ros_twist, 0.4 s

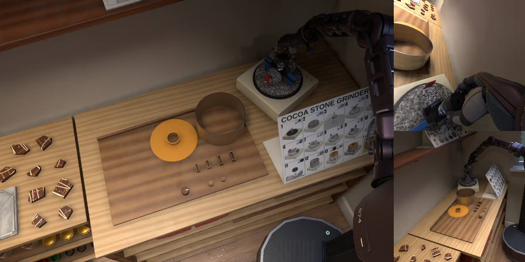R 302 -660 213, 0 2 -100, 96 -26 -1, 33, tips 12 14 104, 20 60 105, 4 60 105, -8 36 47, -18 35 42. Base. Camera 428 191 1156, 14 -45 -88, -98 -17 -7

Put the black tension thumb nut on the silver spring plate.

twist: {linear: {x: 0.003, y: -0.003, z: -0.015}, angular: {x: 0.02, y: 0.00, z: -0.02}}
gripper: {position: 0.018}
thumb: {thumb_x: 0.000, thumb_y: 0.000, thumb_z: 0.000}
index: {index_x: 0.000, index_y: 0.000, index_z: 0.000}
middle: {middle_x: 0.000, middle_y: 0.000, middle_z: 0.000}
ring: {ring_x: 0.000, ring_y: 0.000, ring_z: 0.000}
little: {little_x: 0.000, little_y: 0.000, little_z: 0.000}
cmd_vel: {linear: {x: 0.000, y: 0.000}, angular: {z: 0.000}}
